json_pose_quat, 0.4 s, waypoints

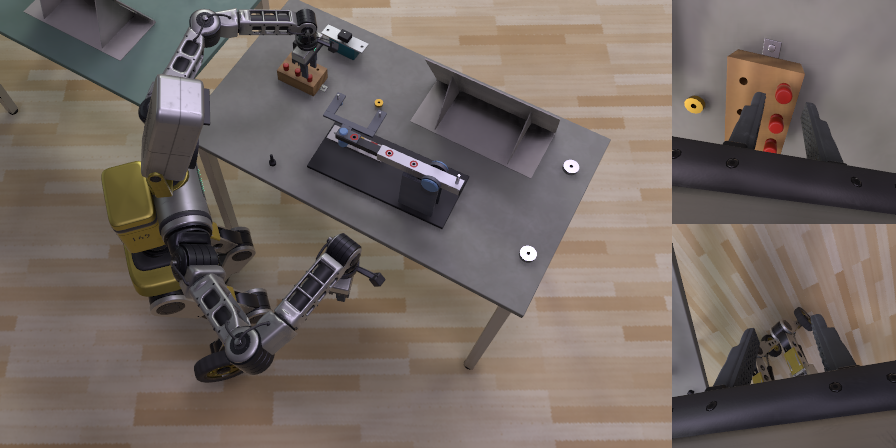R 379 -360 275, 0 0 -100, -50 -87 -1, 54. L 512 434 104, 0 0 -100, -75 -67 0, 38. Base. Camera 201 -931 1826, 12 43 -90, 96 -29 -1
{"right": {"position": [0.379, -0.360, 0.275], "rotation": [0.002, -0.966, 0.260, -0.001], "gripper": 0.054}, "left": {"position": [0.512, 0.434, 0.104], "rotation": [0.001, 0.913, -0.408, 0.001], "gripper": 0.038}, "base": [0.000, 0.000, 0.000]}

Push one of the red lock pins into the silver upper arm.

{"right": {"position": [0.379, -0.361, 0.275]}, "left": {"position": [0.511, 0.433, 0.067]}}
